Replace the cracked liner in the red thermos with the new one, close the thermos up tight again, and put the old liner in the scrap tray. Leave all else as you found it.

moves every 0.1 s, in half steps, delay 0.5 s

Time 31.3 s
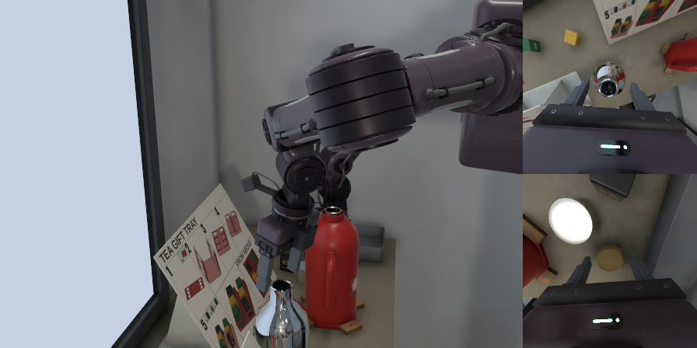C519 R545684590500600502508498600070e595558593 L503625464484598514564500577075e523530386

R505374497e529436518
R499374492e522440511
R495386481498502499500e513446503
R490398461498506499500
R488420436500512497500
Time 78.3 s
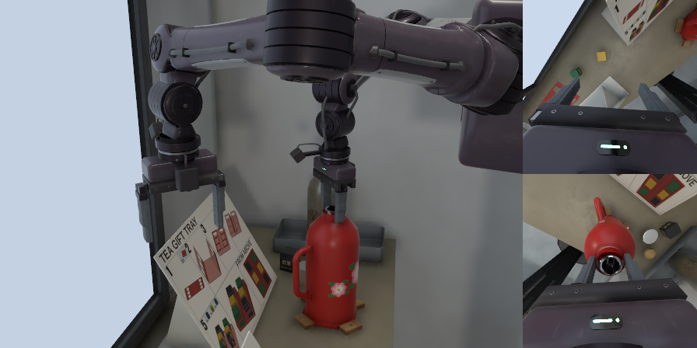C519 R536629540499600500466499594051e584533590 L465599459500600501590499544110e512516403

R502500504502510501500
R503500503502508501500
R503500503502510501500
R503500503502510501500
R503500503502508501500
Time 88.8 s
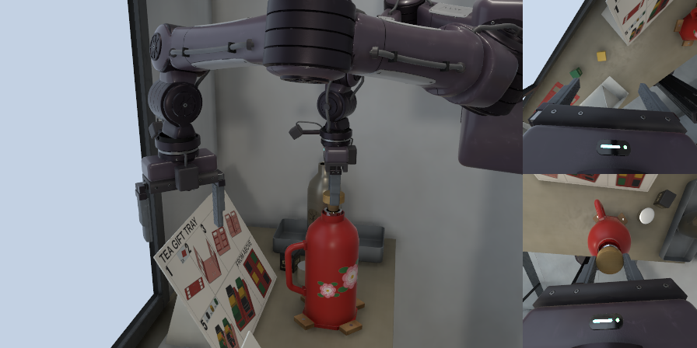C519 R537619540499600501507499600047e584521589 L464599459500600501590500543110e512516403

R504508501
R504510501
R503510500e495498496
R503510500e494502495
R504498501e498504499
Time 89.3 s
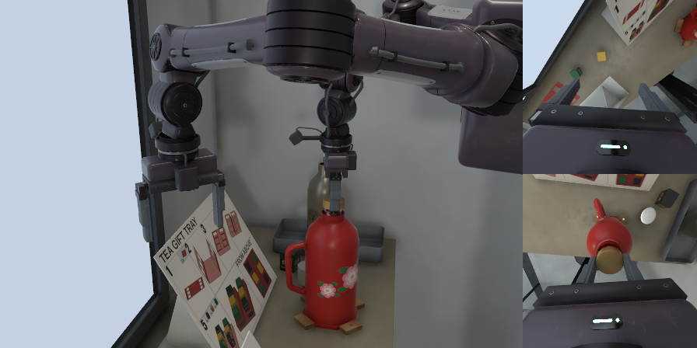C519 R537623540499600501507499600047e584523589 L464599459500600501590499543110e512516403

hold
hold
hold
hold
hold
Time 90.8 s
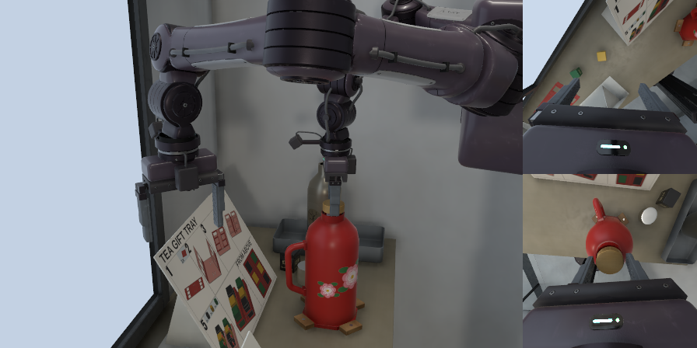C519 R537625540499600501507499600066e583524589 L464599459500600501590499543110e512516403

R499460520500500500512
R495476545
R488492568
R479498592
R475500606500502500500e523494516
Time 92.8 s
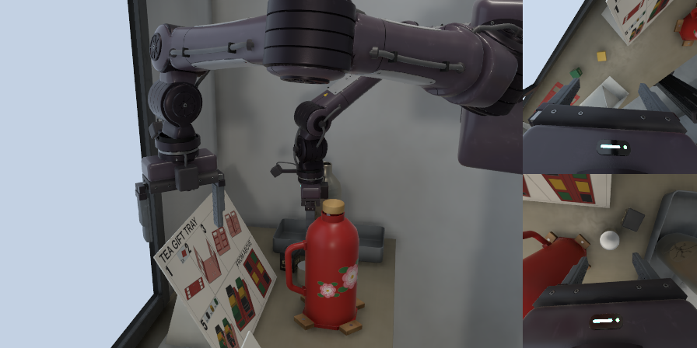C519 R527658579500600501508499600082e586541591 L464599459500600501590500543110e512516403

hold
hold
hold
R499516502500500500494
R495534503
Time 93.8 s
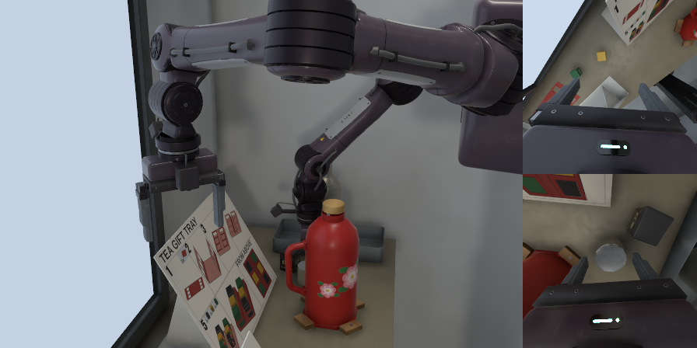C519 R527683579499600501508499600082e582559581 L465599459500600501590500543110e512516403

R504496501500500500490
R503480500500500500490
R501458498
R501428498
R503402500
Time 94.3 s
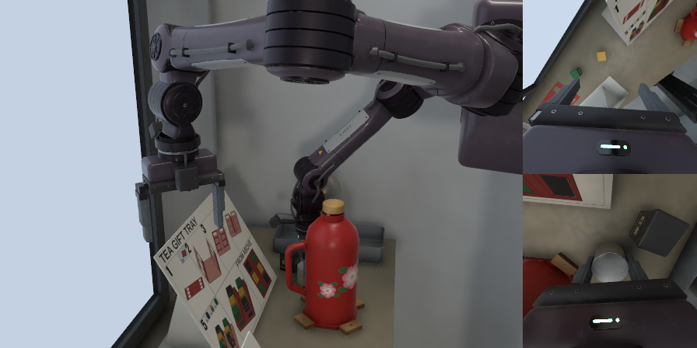C519 R526689579499600501508499600057e581566574 L465599459500600501590500543110e512516403

R504386501
R507380501
R506374502
R503372505
R502378507
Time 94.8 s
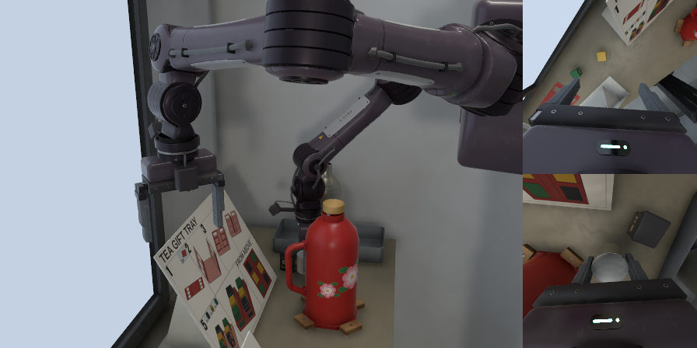C519 R525678579498600502508498600057e582559581 L464599459500600501590499543110e512516403

R502382504e510434513
R505380497500496497500
R510382485500488497500
R516404459500472500500e504440495
R519428433500454500500e494436485
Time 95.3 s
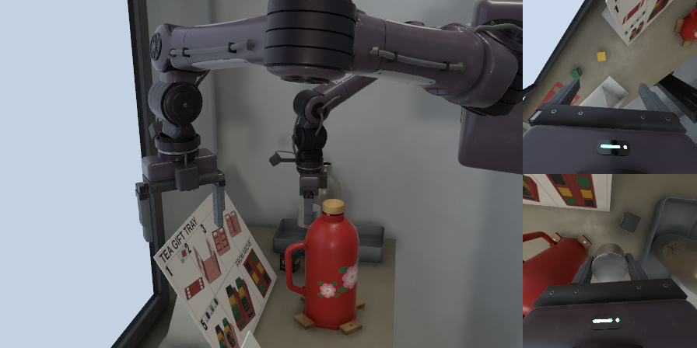C519 R526644580498600502508498600057e590539594 L465599459500600501590499543110e512516403

R527454413500442500500e485456480
R532472404498434499500e481474479
R530486400498430499500
R527496403500432500500
R525504419500442500500
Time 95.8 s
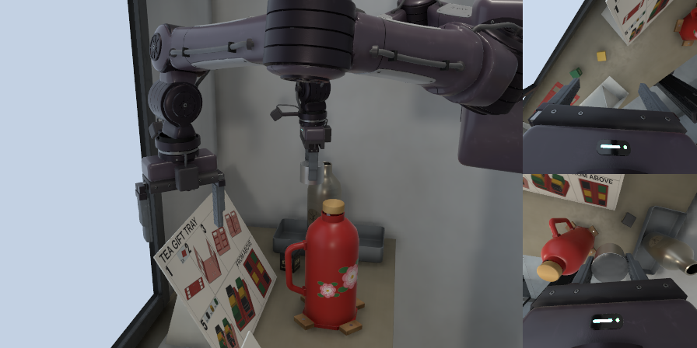C519 R528615574498600502492498600057e595521597 L465599459500600500590500543110e512516403

R522510438498454499500
R515520463498472499500
R507528485500488500500
R503520497499496502500
hold
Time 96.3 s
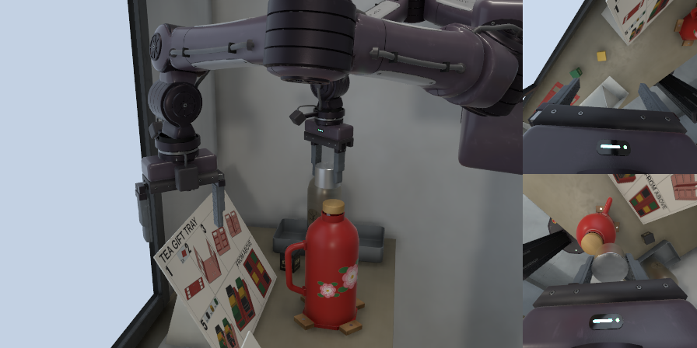C519 R534610547498600501435498576057e590513592 L464599459500600501590499543110e512516403

hold
hold
hold
hold
R504508498
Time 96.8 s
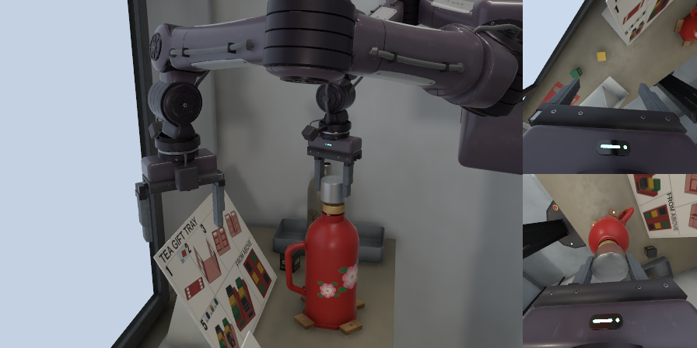C519 R536615540498600500422499562057e585515588 L464599459500600501590500543110e512516403

R504520498e489506491
R504526498
R504522498
R506514499
hold
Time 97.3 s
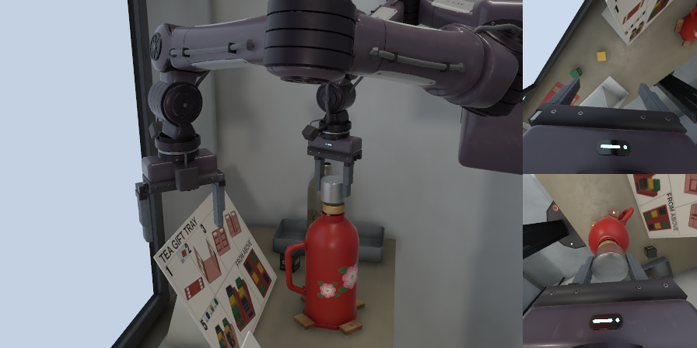C519 R536615540498600500422499562057e585515588 L465599459500600501590500543110e512516403

hold
hold
hold
R503500500
R503504497500502500500
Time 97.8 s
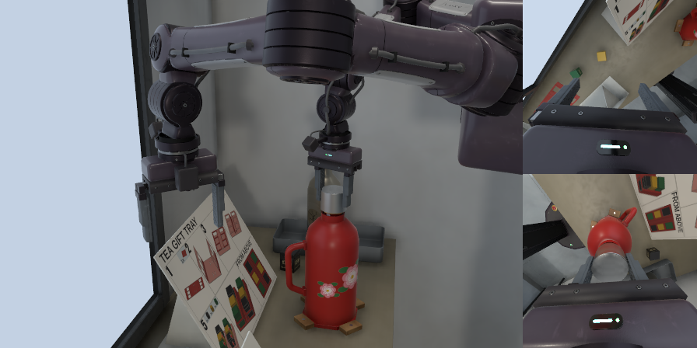C519 R536621539498600500422499563057e583518588 L464599459500600501590499543110e512516403

R504508498500508500500
R503508500500514500500
R503504500500520500500
R502500501500526500500
R502500501500530500500
R502502501500532500500
R502502504502532501500
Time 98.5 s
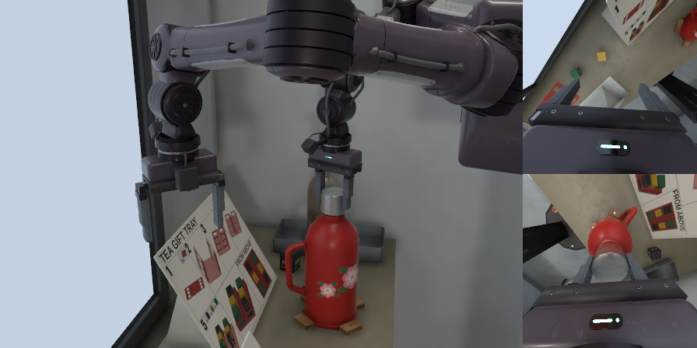C519 R536622539498600500425499566057e583519587 L464599459500600501590499543110e512516403

R502502504500530500500
R503500503500526500500
R503500503500526500500e497502497
R503504500500520500500
R503508500500510500500
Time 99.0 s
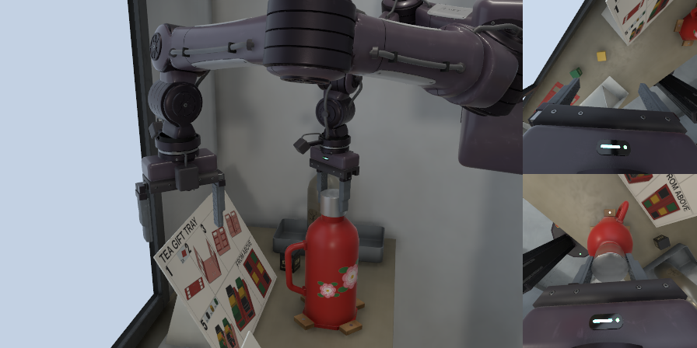C519 R536623539499600500445499583057e583521588 L465599459500600501590500543110e512516403

R504510501
R504508501
R503510500
R504510498
R506508499
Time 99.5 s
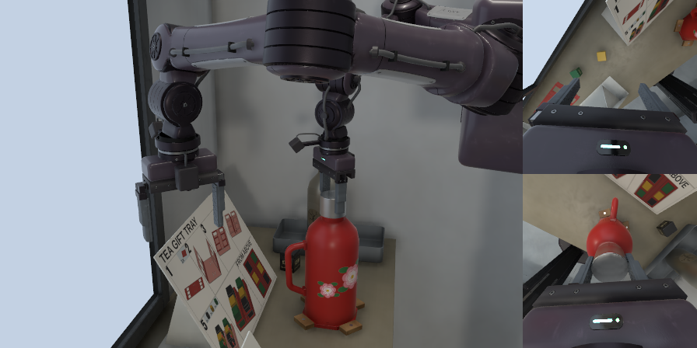C519 R536624539499600501465499594057e583523588 L465599459500600501590500543110e512516403

hold
R504506501
hold
hold
R502500501500500500500
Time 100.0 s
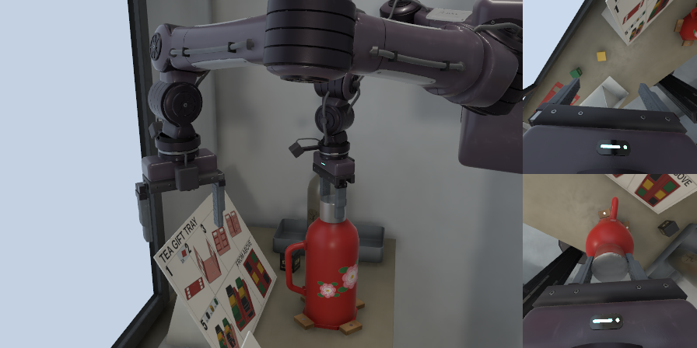C519 R536626539499600501465499594057e582525588 L465599459500600501590500543110e512516403

hold
hold
hold
R504498501
hold
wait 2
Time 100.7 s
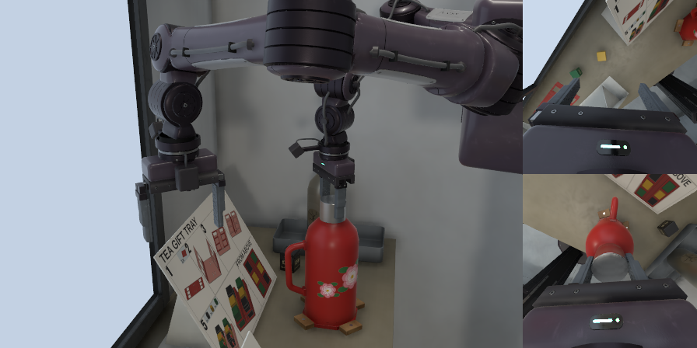C519 R536626539499600501465498594057e582525588 L465599459500600501590499543110e512516404

hold
R503498500500500500528
hold
hold
hold
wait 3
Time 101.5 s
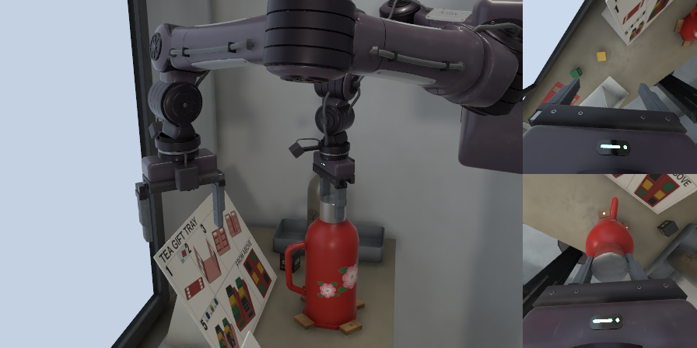C519 R536626539499600502465498594057e582525588 L465599459500600501590500543110e512516403

hold
R504490501
R506476502
R509450502499500502500
R513422503e521446509
R531408515500500500525e535424511
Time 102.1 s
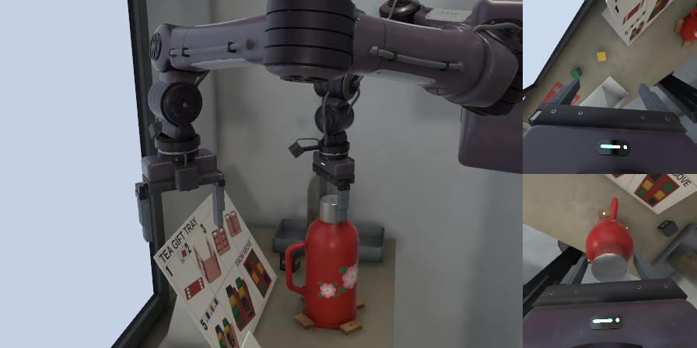C519 R536626539499600502465498594085e582525588 L464599459500600501590500543110e512516403

R556410533e560416521
R573422544e580432532
R577434545e585458536
R566448539e574470527
R546462530e555470512
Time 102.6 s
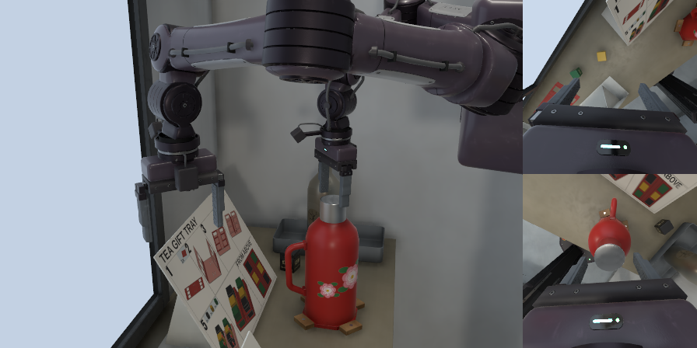C519 R537616540498600501465498594085e585518589 L464599459500600501590499543110e512516403

R527478517e532476503
Re511488499
hold
hold
hold
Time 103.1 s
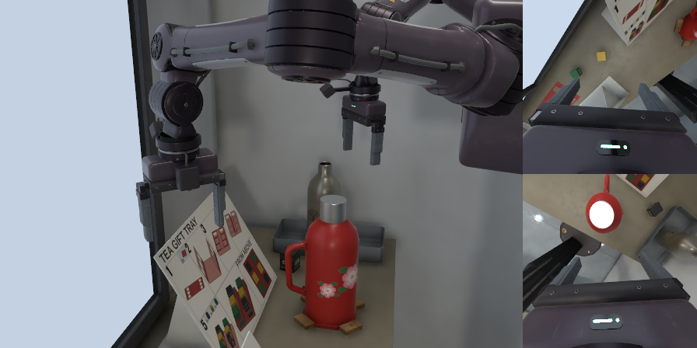C519 R554595549498600501465498594110e606502597 L465599460500600501590500543110e512516403

hold
hold
hold
hold
hold
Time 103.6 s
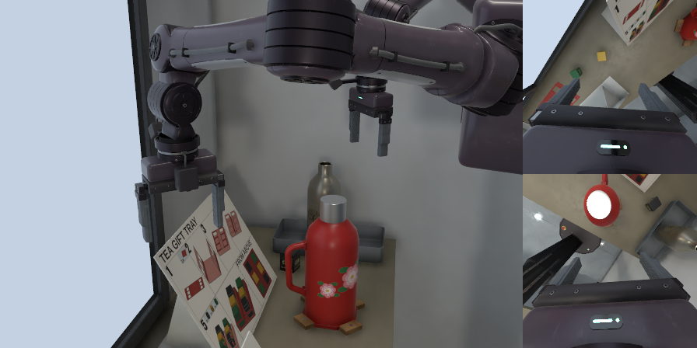C519 R556593551498600501465498594110e611498597 L464599459500600501590499543110e512516403

hold
hold
hold
hold
hold
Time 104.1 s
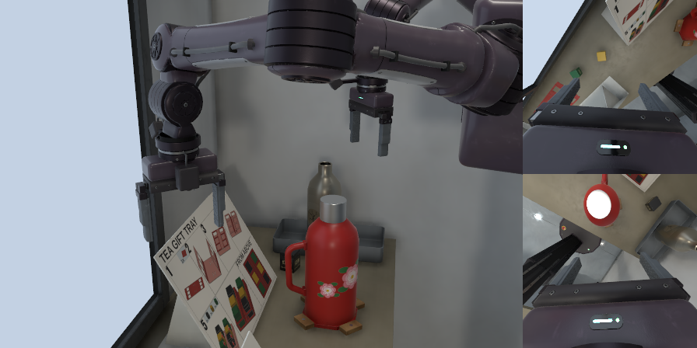C519 R557593552498600501465498594110e611498597 L465599459500600501590500543110e512516403

hold
hold
hold
hold
hold
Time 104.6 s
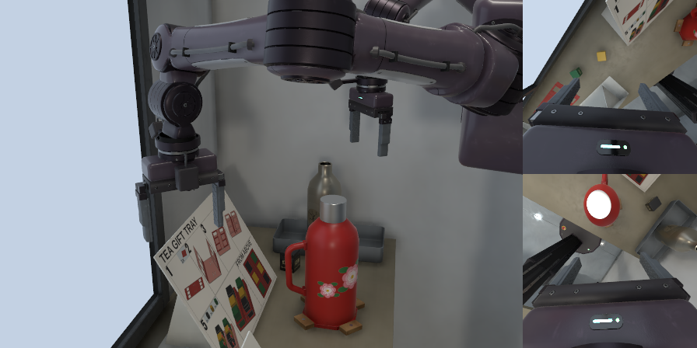C519 R557593552498600501465498594110e611498597 L465599459500600501590500543110e512516403

done
